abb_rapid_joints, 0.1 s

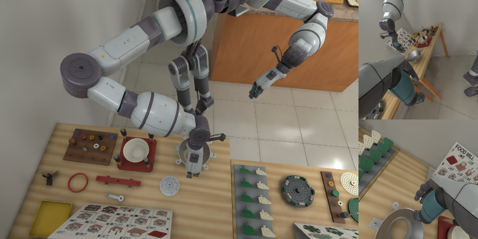R joints -33 100 23 125 60 -71 104, 486 -463 158, -17 21 -96, 57 -78 -27, 32, tips 21 32 154, 34 84 155, 9 84 154. L joints 77 52 -75 133 85 -60 -15, 414 23 226, -2 -2 -100, 2 100 -2, 23, tips 21 -28 153, 22 -88 154, 9 -54 93. Torso joints 543. Base. Camera 663 -739 1113, -37 34 -87, 63 78 3
T_ROB_R: MoveAbsJ [-33.4,100.2,23.2,125.1,59.9,-71.3,104.1], vmax, fine, tool0;
T_ROB_R: g_MoveTo 32.0;
T_ROB_R: Set_thumb [21.2,32.0,153.6];
T_ROB_R: Set_index [33.9,84.4,155.0];
T_ROB_R: Set_middle [8.7,84.4,154.4];
T_ROB_L: MoveAbsJ [76.7,51.8,-74.8,133.1,85.1,-59.8,-14.7], vmax, fine, tool0;
T_ROB_L: g_MoveTo 23.1;
T_ROB_L: Set_thumb [21.5,-27.9,153.0];
T_ROB_L: Set_index [22.1,-88.5,154.2];
T_ROB_L: Set_middle [8.6,-54.3,92.9];
Set_torso [543.2];
Set_base [0.0,0.0,0.0];

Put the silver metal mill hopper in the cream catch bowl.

T_ROB_R: MoveAbsJ [-32.6,97.1,22.1,125.6,58.6,-70.4,100.3], vmax, fine, tool0;
T_ROB_R: g_MoveTo 31.9;
T_ROB_R: Set_thumb [21.1,31.8,153.6];
T_ROB_R: Set_index [33.9,83.9,154.7];
T_ROB_R: Set_middle [9.5,84.2,155.1];
T_ROB_L: MoveAbsJ [76.7,51.8,-74.8,133.1,85.1,-59.8,-14.8], vmax, fine, tool0;
T_ROB_L: g_MoveTo 23.3;
T_ROB_L: Set_thumb [21.3,-27.6,153.1];
T_ROB_L: Set_index [21.8,-88.5,154.2];
T_ROB_L: Set_middle [8.5,-54.2,92.6];
Set_base [0.1,0.0,0.0];
